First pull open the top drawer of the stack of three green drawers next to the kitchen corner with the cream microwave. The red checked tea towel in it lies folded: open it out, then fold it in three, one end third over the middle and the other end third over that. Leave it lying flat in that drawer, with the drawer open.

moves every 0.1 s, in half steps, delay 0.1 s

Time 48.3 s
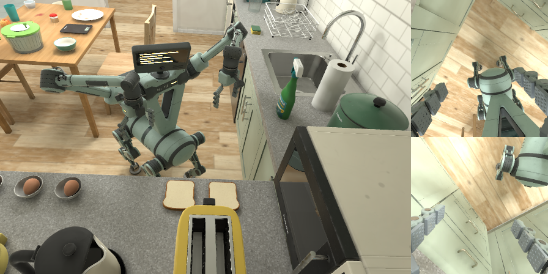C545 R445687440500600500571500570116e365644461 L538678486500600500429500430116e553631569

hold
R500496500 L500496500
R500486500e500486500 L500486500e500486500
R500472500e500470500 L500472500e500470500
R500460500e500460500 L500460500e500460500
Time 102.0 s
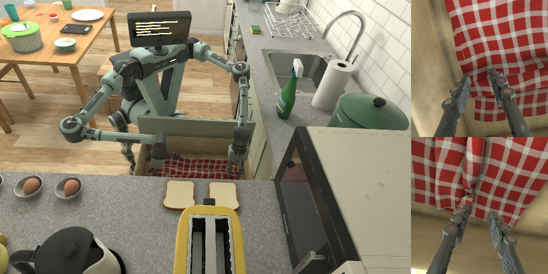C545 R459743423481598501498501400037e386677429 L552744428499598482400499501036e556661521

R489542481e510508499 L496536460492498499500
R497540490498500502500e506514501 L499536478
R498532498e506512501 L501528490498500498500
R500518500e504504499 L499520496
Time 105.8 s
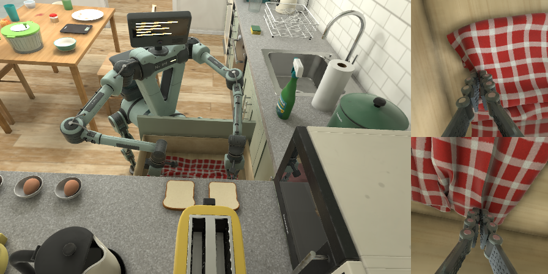C545 R456746418477597501498501400003e386677429 L548747418500597475400500501004e550665516

L500498500
hold
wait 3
L500494498502500500500
L500488498506500501500
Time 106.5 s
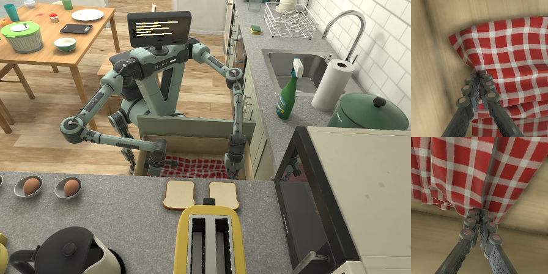C545 R456746418477597501499501400003e386677429 L548746418500597475400500501004e550665516

L500478498512500500500
L501470496516500500500
L501464494516500498500
L499466496516500498500
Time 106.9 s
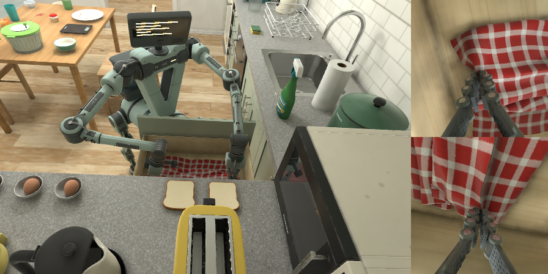C545 R456746418477597501499501400003e386677429 L548742417499599483400499501004e544665511

L500474498514500498500
R500500500 L500484498508500499500
L500494500504500499500
hold
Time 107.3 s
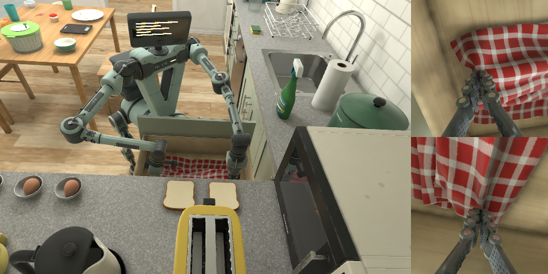C545 R456746418477597501499501400003e386677429 L548736417500600492400500501004e532665505

hold
hold
hold
hold
L502500500
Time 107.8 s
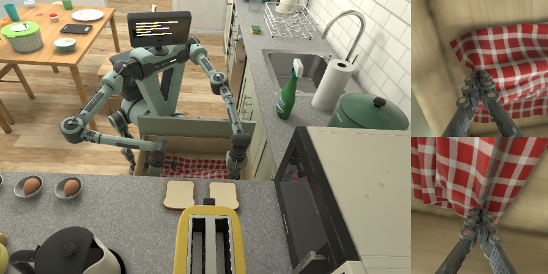C545 R456746418477597501499501400003e386677429 L548736417500600493400500501003e531666504

hold
hold
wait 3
R500502498 L502512500496500499500
R501504494 L502528502490500499500
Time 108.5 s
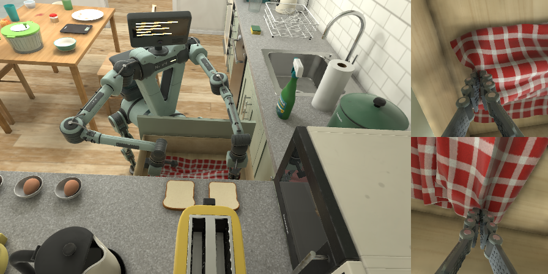C545 R456746418477597501499501400003e386677429 L548736417500600492400500501003e533665505

R501506490 L501542504486500500500e563494531
R500508488498500500500 L499548504484500502500e555502530
R500512488 L497546505486500502500
R503516490 L499542504488500502500
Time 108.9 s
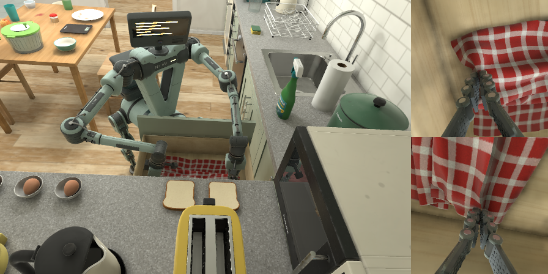C545 R456747416477597501498500400003e387678429 L548744417500599484400501501003e542665510

R501522490 L500536502492500501500
R501526490500500502510 L500530502494500501510
R501520494 L498522502496500501509
R499512496498500500519 L500514502498500498518
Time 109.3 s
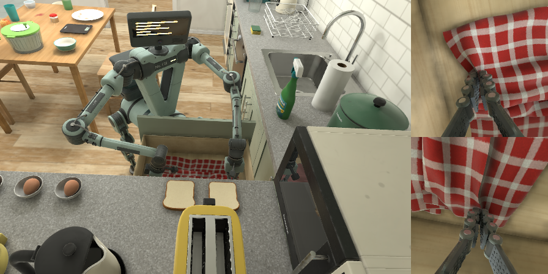C545 R456752414476597501499500400003e388679428 L548752418499597477400500501003e547669514

R499508494 L504508501
R499508492500500500528 L508508501500500500528
R501502490 L512504500
R499502490500500500516 L514504500500500502519
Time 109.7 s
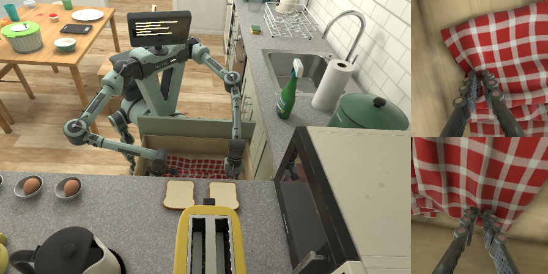C545 R456753413476597500498500400020e389680428 L549753418500597475400501501017e548669515

R498504488 L514504500
R500502488 L512504500
hold
R499502496 L504502499
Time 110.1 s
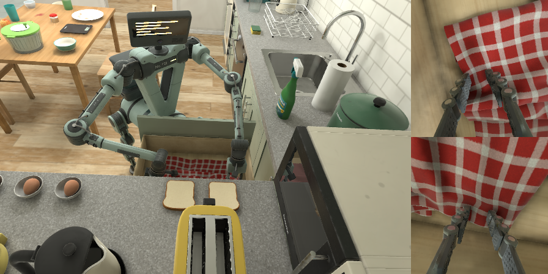C545 R456753411476597500498500400036e389680428 L552753418499597475400500501036e548670515

R500496498 L502496502
R500484500 L501486504502500500500
R501462504500500498500 L501466506
R503442508499498496500 L501448510504500499500e511460506
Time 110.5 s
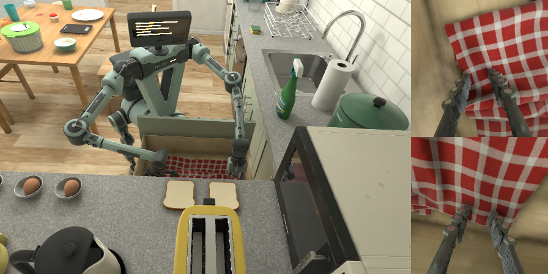C545 R456752410476597500499500400036e389679428 L552752418499597476400500501036e549670515

R504438526499492496500 L503442522506500499500
R505446546499486494500 L501446532506500499500
R506456556501482494500 L499456536508502501500
R506468554501482494500 L501468534508502501500
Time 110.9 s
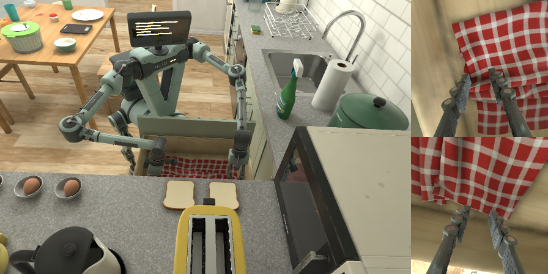C545 R457738417481598498506499400036e384675429 L553739424500598479400501501036e555659520

R503484532 L501484522
hold
hold
hold
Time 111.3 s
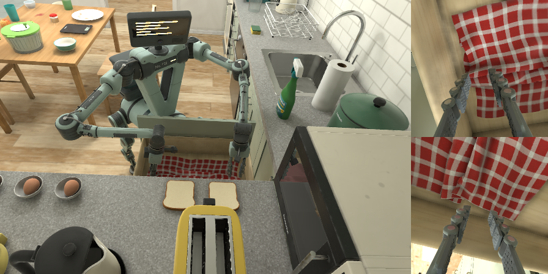C545 R458735423483598497512499401036e383674430 L553736428500598482400500502036e557657522

hold
hold
R501500506500504500500 L500500502
R500500512500512500500 L501500506502498500500
R499500520500522500500 L501500510504498499500
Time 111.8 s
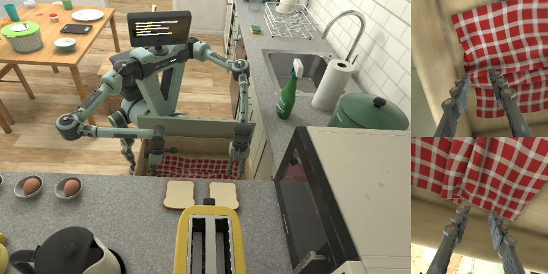C545 R458735424483598497511499401036e383674429 L552736428500598482400500502036e556657522

R498500527500530500500 L500500512506500499500
R498500531500532500500 L500498514
R499500533500534500500 L500498514506500501500
R499500533500534500500 L502498516506500501500
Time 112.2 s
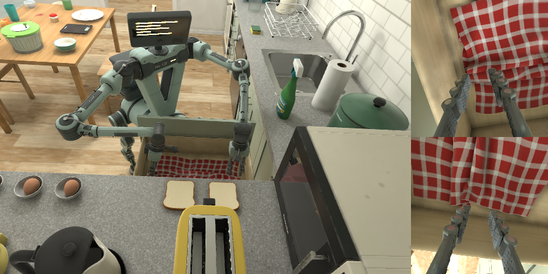C545 R457735429483598501491499400036e383674430 L553736430500599485400500501036e557656522

R498502531500534500500 L500500514506500501500
R498500531500534500500 L500500516506500499500
R498500531500534500500 L500500516506500499500
R499500533500534500500 L502498516504500499500e502488502
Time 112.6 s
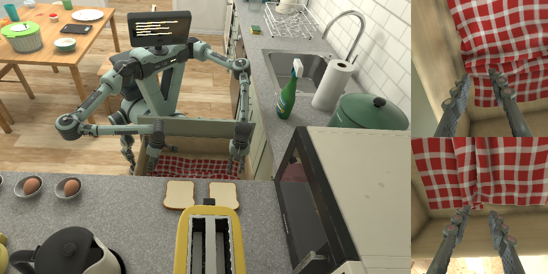C545 R457735436483599505465499406036e382675430 L553736434500600490400500501036e558656523

R499500533500534500500e494492501 L502498514504500501500
R499500533502534500500 L502498514506500501500
R500500530502536500500 L500500516506500499500
R498502531502536500500 L501500518508500499500
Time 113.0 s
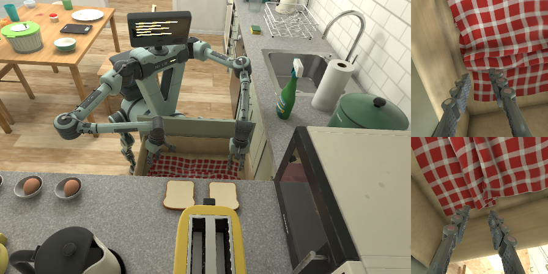C545 R457735444486599509439499421036e381674431 L553736438500600495400500501036e558654524

R498500529500534500500 L503500520508500501500
R498500531502534502500 L501500524510500501500
R500502530504536501500 L502502528512500500500
R498502529504536501500 L502502528514500500500
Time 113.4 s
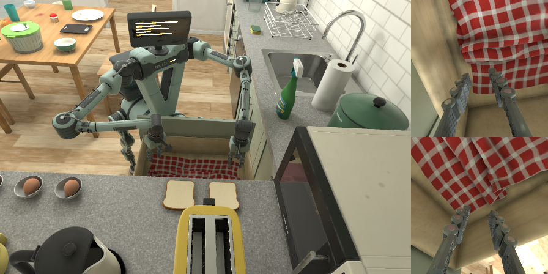C545 R457735451488598514420499440036e379674431 L554736443500600501400500501036e559653524

R498502529504534499500 L502502528514500500500
R498502529504536499500 L502500528514500500500
R498502531504536501500 L502500528514500500500
R498502529504536501500 L502502528514500500500
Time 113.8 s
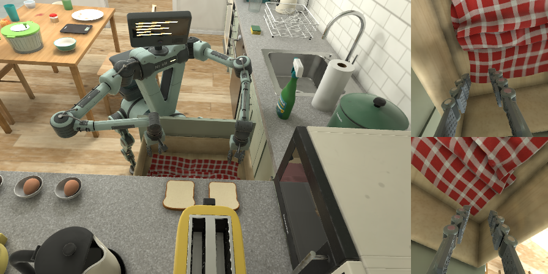C545 R456736456492598519408500461036e377674433 L554736448500599510400500501036e558653524

R498502529504536499500 L502502528514500500500
R498502529502534500500 L504502528514500498500
R500502526502532502500 L504502526514500498500
R499502520504524501500 L503502520510500501500
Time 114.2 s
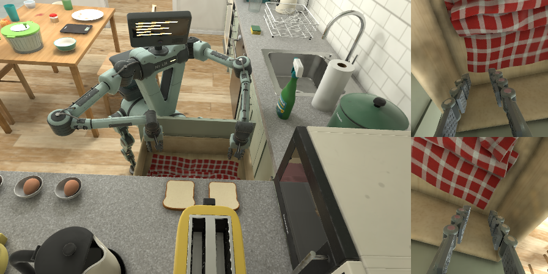C545 R456736463498597522401500487036e374673434 L555736454500598521400500501036e558654524

R500500512502516500500 L502502514506500501500
R501500506 L501500508
R500500502500502500500
hold
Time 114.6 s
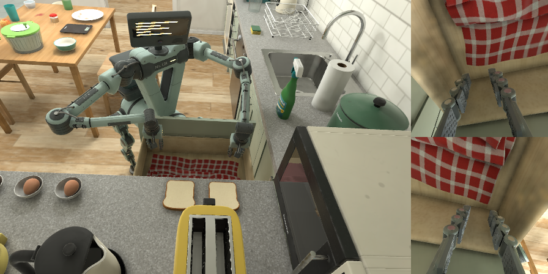C545 R456736466500597524400500500036e372672435 L555737458500597526400500501036e558654524

hold
R500518500 L500516502e497502494
R500536502 L501536504
R500552502502500500500 L501552506
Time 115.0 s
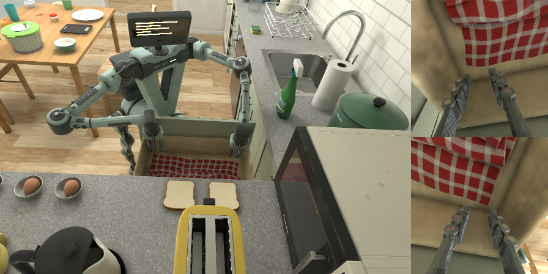C545 R456740466500597524400500501036e373673435 L555740458500597526400500501036e558655523

R500558502 L503558506
R498552502 L503552504
R498542500 L500544502
R500530500 L500530502
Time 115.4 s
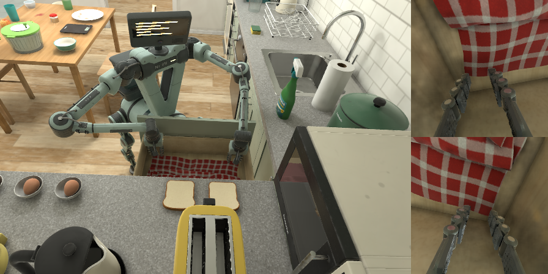C545 R456751466500597525400500501036e373676435 L555750459500597526400500501036e558661523

R502520500 L500518502
L500510500
R500506500500502500500
hold
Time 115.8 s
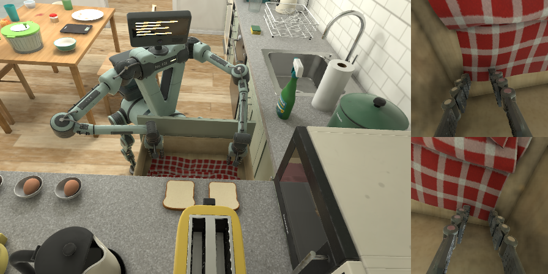C545 R456753466500597524400500501037e374678435 L556753459501597526400500501036e557664522

hold
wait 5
R500506500500500500490 L498506500500500500490
R500506500500500500490 L498508500500500500490
R500508500502500498490 L498508500502500502490
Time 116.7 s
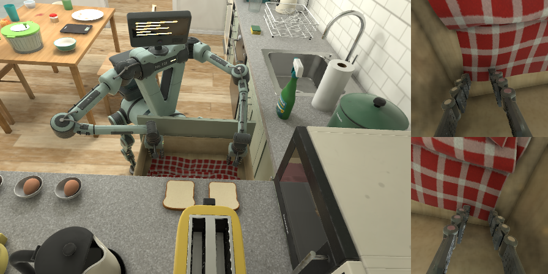C545 R456753466500597524400499501037e374678435 L556753459501597526400501501036e557664522

R502508500 L496510501
R506510499500500500490 L494510501500500500490
R508510499500500500490 L492512501500500500490
R508512499500500498490 L492512501500500502490
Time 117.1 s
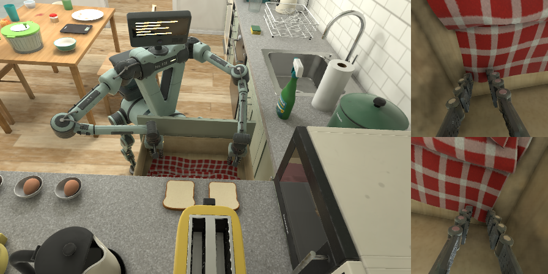C545 R456753467500597524400499501027e375678435 L555753459501597526400501501027e557664522

R508512499502500498490 L490514501500500502490e497500496
R508512499502500500490 L490514501500500502491
R508512499500500500491 L488514502502500502492
R510512501500500498491 L490514501502500502495
